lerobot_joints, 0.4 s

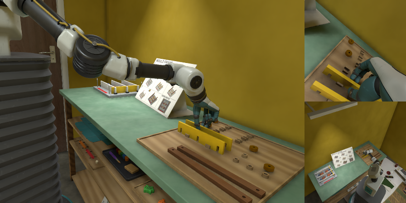R joints 20 47 55 51 -48 -13, 456 -644 831, 0 -1 -100, 96 -26 0, 18, tips 15 31 124, 23 64 125, 6 64 125, -10 40 66, -21 39 60. Torso joints 395. Base. Camera -238 -936 1126, 76 59 -27, 62 -78 5
{"j1.pos": 20.3, "j2.pos": 47.1, "j3.pos": 54.7, "j4.pos": 51.4, "j5.pos": -47.7, "j6.pos": -13.2, "grip.pos": 19, "thumb_x.pos": 15.1, "thumb_y.pos": 30.8, "thumb_z.pos": 124.4, "index_x.pos": 23.4, "index_y.pos": 63.6, "index_z.pos": 125.2, "middle_x.pos": 6.4, "middle_y.pos": 63.6, "middle_z.pos": 125.4, "ring_x.pos": -9.7, "ring_y.pos": 39.9, "ring_z.pos": 66.2, "little_x.pos": -21.3, "little_y.pos": 39.2, "little_z.pos": 59.8, "t1.pos": 395.2, "forward.pos": 0.0, "left.pos": 0.0, "turn_left.pos": 0.0}

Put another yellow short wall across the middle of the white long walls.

{"j1.pos": 20.6, "j2.pos": 46.9, "j3.pos": 54.5, "j4.pos": 51.0, "j5.pos": -47.9, "j6.pos": -13.2, "grip.pos": 9, "thumb_x.pos": 15.1, "thumb_y.pos": 35.8, "thumb_z.pos": 124.4, "index_x.pos": 23.4, "index_y.pos": 59.6, "index_z.pos": 125.2, "middle_x.pos": 6.4, "middle_y.pos": 58.6, "middle_z.pos": 125.4, "ring_x.pos": -9.7, "ring_y.pos": 40.0, "ring_z.pos": 66.3, "little_x.pos": -20.6, "little_y.pos": 39.3, "little_z.pos": 59.5, "t1.pos": 395.2, "forward.pos": 0.1, "left.pos": -0.2, "turn_left.pos": 0.0}
